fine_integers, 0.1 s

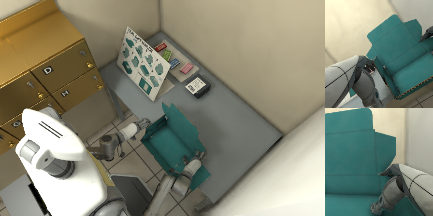R 540 -121 835, 42 61 -67, 90 -23 36, 91, tips 12 12 135, 23 112 135, 6 124 134, -13 131 125. L 403 142 892, 52 -2 -85, -85 -1 -52, 104, tips 8 16 130, 25 -119 131, 6 -118 132, -11 -119 128. Base. Camera 184 -332 2146, 29 37 -89, 76 -64 -2
54011,-12091,83546,-20138,-18286,-11676,9051,1207,1157,13522,2279,11233,13472,637,12423,13373,-1338,13110,12465,40316,14190,89212,-19208,19238,-5630,10370,802,1613,13027,2483,-11885,13124,606,-11839,13205,-1137,-11932,12810,0,0,0

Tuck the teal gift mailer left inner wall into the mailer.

53778,-12086,82223,-20183,-18539,-11634,10370,802,-1620,13038,2375,11542,13327,640,12365,13368,-1328,13174,12494,41145,11493,89121,-19539,19247,-5786,10370,835,1608,13033,2466,-11838,13153,602,-11822,13208,-1135,-11942,12807,13,-1,0
